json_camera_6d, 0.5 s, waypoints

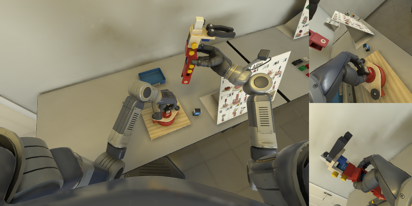R 147 -178 493, -100 -5 2, 5 -87 49, 42, tips 15 15 124, 24 72 125, 6 72 126, -10 43 56, -22 42 51. L 63 28 658, 1 48 88, -93 34 -17, 25, tips 15 -26 125, 24 -67 126, 6 -67 125, -10 -40 66, -22 -39 60. Base. Head 2 61. Camera 1440, 0 -48 -88
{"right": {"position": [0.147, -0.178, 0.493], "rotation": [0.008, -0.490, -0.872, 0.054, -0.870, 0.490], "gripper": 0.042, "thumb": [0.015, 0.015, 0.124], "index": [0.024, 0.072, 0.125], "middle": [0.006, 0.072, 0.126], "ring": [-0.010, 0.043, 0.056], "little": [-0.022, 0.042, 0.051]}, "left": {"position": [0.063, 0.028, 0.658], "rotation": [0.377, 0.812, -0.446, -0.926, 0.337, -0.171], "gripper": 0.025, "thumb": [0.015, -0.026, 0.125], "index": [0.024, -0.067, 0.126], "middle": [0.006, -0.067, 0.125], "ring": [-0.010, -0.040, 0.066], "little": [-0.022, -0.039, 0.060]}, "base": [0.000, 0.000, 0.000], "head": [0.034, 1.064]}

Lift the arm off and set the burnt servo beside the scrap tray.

{"right": {"position": [0.147, -0.178, 0.492], "rotation": [0.008, -0.490, -0.871, 0.054, -0.870, 0.490], "gripper": 0.027, "thumb": [0.020, 0.054, 0.113], "index": [0.022, 0.052, 0.120], "middle": [0.005, 0.054, 0.119], "ring": [-0.010, 0.043, 0.055], "little": [-0.022, 0.042, 0.051]}, "left": {"position": [0.063, 0.028, 0.658], "rotation": [0.378, 0.812, -0.445, -0.926, 0.337, -0.171], "gripper": 0.005, "thumb": [0.017, -0.042, 0.121], "index": [0.023, -0.058, 0.123], "middle": [0.006, -0.059, 0.123], "ring": [-0.010, -0.040, 0.064], "little": [-0.021, -0.039, 0.058]}, "base": [0.000, 0.000, 0.000], "head": [0.034, 1.064]}
